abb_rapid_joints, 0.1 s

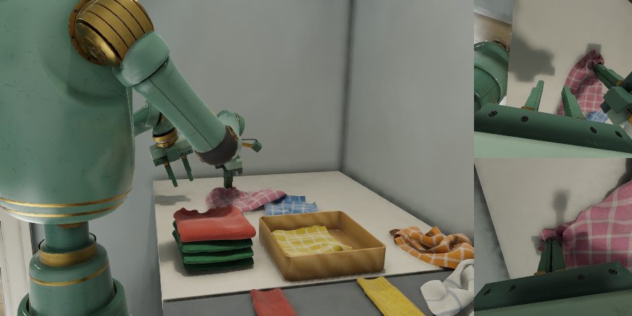R joints 46 1 -58 71 61 -87 -87, 495 55 831, 19 29 -94, -22 -92 -33, 2. L joints 14 14 -49 123 50 -131 -14, 344 68 870, 33 -3 -94, 86 -39 32, 36. Torso joints 380. Base. Camera -233 -977 1222, 58 78 -24, 81 -59 1
T_ROB_R: MoveAbsJ [45.6,1.4,-58.0,70.9,61.1,-87.2,-87.1], vmax, fine, tool0;
T_ROB_R: g_MoveTo 1.5;
T_ROB_L: MoveAbsJ [14.4,14.0,-49.0,122.9,50.4,-131.3,-13.9], vmax, fine, tool0;
T_ROB_L: g_MoveTo 36.1;
Set_torso [380.1];
Set_base [0.0,0.0,0.0];

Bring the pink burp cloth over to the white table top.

T_ROB_R: MoveAbsJ [45.6,1.3,-58.0,71.0,60.9,-87.4,-86.5], vmax, fine, tool0;
T_ROB_R: g_MoveTo 15.5;
Set_base [0.1,0.1,0.0];
